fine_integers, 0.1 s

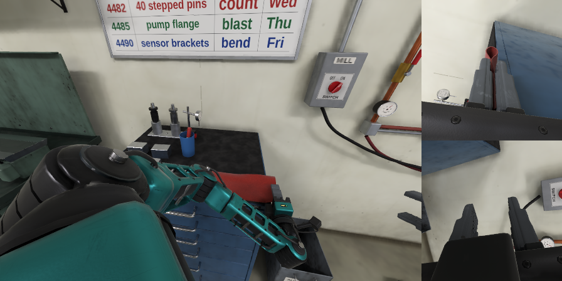R 567 1 173, 33 89 -31, 24 24 94, 42. L 520 270 12, 70 71 0, 4 -4 -100, 7. Camera 92 74 467, 49 70 -51, 82 -57 0
56743,114,17327,6004,23770,17609,4171,52015,26950,1237,-15043,5626,-6521,730

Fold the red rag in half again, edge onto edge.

56740,107,17332,6003,23770,17607,4171,51909,27145,2941,-15572,4593,-7606,479
